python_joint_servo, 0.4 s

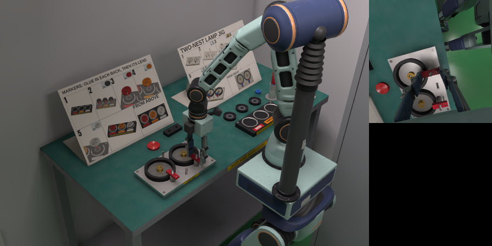R joints -41 8 -7 138 2 34 -58, 284 171 949, 0 0 -100, -100 -1 0, 51. Torso joints 372. Base. Camera -610 1094 2055, 58 -56 -60, -69 -72 1
arm.servo_j([-0.714, 0.134, -0.127, 2.413, 0.030, 0.596, -1.014])
arm.gripper.move(0.051)
torso.move(0.372)
base.move(0.000, 0.000, 0.000)

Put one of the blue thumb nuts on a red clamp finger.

arm.servo_j([-0.714, 0.135, -0.127, 2.415, 0.030, 0.593, -1.014])
arm.gripper.move(0.065)
